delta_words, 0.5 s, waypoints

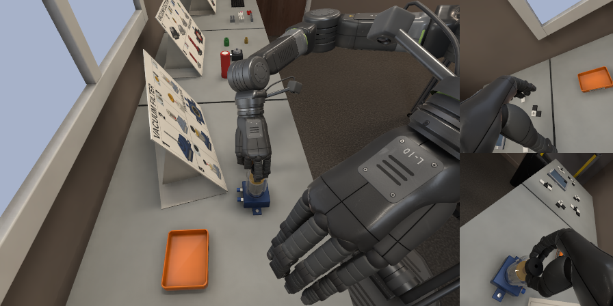R 56 475 376, 0 100 1, 9 0 -100, 25, tips 14 27 124, 24 66 125, 6 68 125, -9 41 57, -21 41 52. L 95 257 112, 0 100 0, 91 0 42, 96, tips 15 12 123, 21 -106 124, 4 -106 125, -13 -107 122, -28 -104 102. Camera 1457, -2 74 67, 100 3 0

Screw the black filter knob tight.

R right 1 cw 44 close 15t504528490i498486496m499485494r499503498l500500500 L right 0
